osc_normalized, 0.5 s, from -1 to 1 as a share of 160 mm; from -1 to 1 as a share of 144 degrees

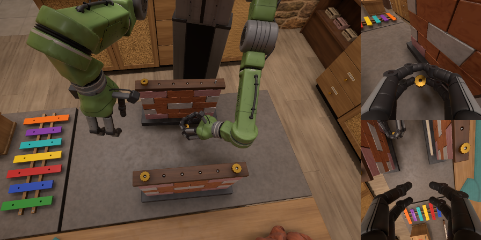R 560 -149 333, 0 0 -100, 99 12 0, 34, tips 19 -25 147, 18 25 146, -18 26 147, -18 -26 147. L 402 22 87, -26 -79 -56, -95 31 0, 0, tips 18 8 142, 18 -2 140, -18 -18 146, -18 17 145. Base. Camera 760 63 782, -47 -8 -88, -21 98 2

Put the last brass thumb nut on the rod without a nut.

[0.000, 0.000, 0.000, 0.000, 0.000, 0.000, 0.45, 0.000, 0.000, 0.000, 0.000, 0.000, 0.000, 0.000, 0.000, 0.000, 0.000, 0.000, 0.000, -0.006, -0.004, 0.702, 0.000, 0.000, 0.000, 1.00, 0.000, 0.000, 0.000, 0.000, 0.000, 0.000, 0.000, 0.000, 0.000, 0.000, 0.000, 0.000, 0.000, 0.000, 0.000]
